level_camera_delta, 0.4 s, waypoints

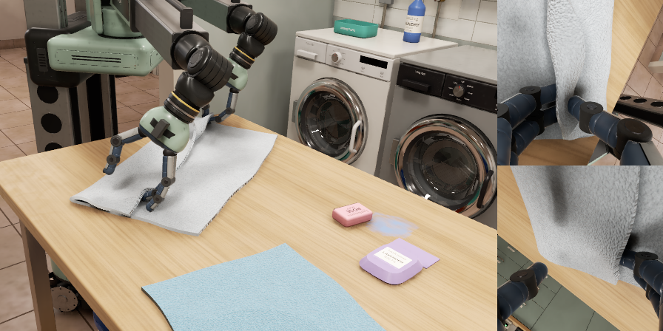R -193 405 792, -56 80 -20, 82 50 -30, 73, tips 0 -40 146, 12 40 147, -12 61 149. L -88 405 1184, -53 84 -14, -83 -47 30, 2, tips 0 -4 143, 12 -24 146, -12 -23 146. Camera 452, 2 42 91, 100 -5 0

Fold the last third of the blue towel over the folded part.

R501501500500500500504t500499500i500499500m500508498 L500500500500500500515t500524503i500495500m500494500
